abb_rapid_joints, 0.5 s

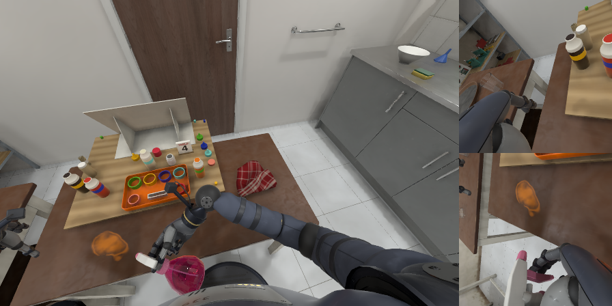R joints 24 6 -64 101 72 -74 78, 203 189 169, -87 49 -8, 34 47 -81, 50, tips 15 15 125, 24 76 126, 7 83 126, -10 43 56, -22 42 51. L joints -35 34 47 119 30 -75 33, 297 585 150, 0 0 -100, -66 -75 0, 96, tips 15 12 123, 24 -104 125, 6 -106 125, -10 -40 66, -22 -39 59. Torso joints 745. Base. Camera 126 -6 701, 63 -6 -77, -9 -100 0
T_ROB_R: MoveAbsJ [23.7,6.5,-63.5,101.5,72.3,-73.9,77.9], vmax, fine, tool0;
T_ROB_R: g_MoveTo 50.3;
T_ROB_R: Set_thumb [14.8,14.5,124.8];
T_ROB_R: Set_index [24.1,76.3,126.0];
T_ROB_R: Set_middle [7.2,83.4,125.6];
T_ROB_R: Set_ring [-9.9,43.1,55.6];
T_ROB_R: Set_little [-22.3,41.6,50.8];
T_ROB_L: MoveAbsJ [-34.9,34.3,46.8,119.2,29.8,-75.2,33.4], vmax, fine, tool0;
T_ROB_L: g_MoveTo 96.0;
T_ROB_L: Set_thumb [14.9,12.4,122.9];
T_ROB_L: Set_index [23.5,-104.0,124.9];
T_ROB_L: Set_middle [6.2,-106.3,125.1];
T_ROB_L: Set_ring [-9.7,-40.4,66.0];
T_ROB_L: Set_little [-21.7,-38.9,59.1];
Set_torso [744.9];
Set_base [0.0,0.0,0.0];

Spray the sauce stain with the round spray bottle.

T_ROB_R: MoveAbsJ [23.7,6.5,-63.6,101.5,72.3,-74.0,78.2], vmax, fine, tool0;
T_ROB_R: g_MoveTo 35.2;
T_ROB_R: Set_thumb [18.8,27.2,123.6];
T_ROB_R: Set_index [22.3,63.7,123.9];
T_ROB_R: Set_middle [7.0,79.7,125.0];
T_ROB_R: Set_ring [-9.9,43.2,55.4];
T_ROB_R: Set_little [-22.0,41.6,50.7];
T_ROB_L: Set_thumb [15.0,12.6,123.3];
T_ROB_L: Set_index [23.6,-105.7,124.3];
T_ROB_L: Set_middle [6.2,-106.5,125.1];
T_ROB_L: Set_ring [-9.7,-40.5,65.6];
T_ROB_L: Set_little [-21.5,-39.1,58.9];
